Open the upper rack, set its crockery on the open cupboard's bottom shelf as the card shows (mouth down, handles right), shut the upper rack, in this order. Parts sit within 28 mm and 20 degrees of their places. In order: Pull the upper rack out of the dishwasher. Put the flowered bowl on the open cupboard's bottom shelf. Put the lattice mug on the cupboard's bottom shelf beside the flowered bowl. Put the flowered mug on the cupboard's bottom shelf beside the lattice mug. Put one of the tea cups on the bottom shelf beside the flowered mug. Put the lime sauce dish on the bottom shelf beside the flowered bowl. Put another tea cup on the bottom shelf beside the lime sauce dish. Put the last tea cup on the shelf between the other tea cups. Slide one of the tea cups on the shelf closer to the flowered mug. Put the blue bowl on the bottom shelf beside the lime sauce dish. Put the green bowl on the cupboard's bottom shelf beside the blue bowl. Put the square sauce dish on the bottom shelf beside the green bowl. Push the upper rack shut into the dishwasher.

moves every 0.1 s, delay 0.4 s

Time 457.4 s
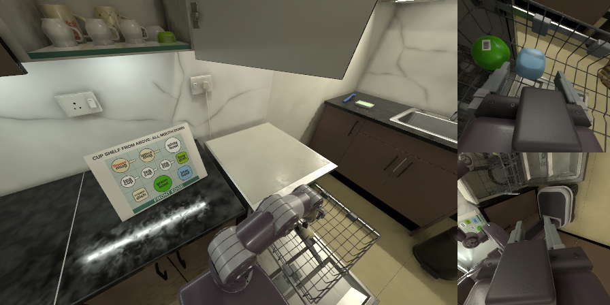C541 R625659184467571562534570438042e601568172 L632714374560560553566500425094e567620323 E560540

L512512511
L511512510
L509511509
L507508507
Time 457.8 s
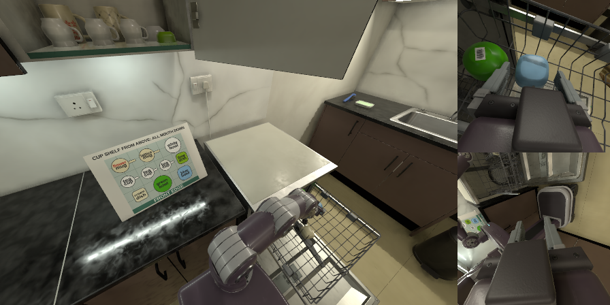C541 R625659184467571562534570438042e601568172 L637719380561560551564500423094e565628326 E560540

hold
hold
L500499500
hold
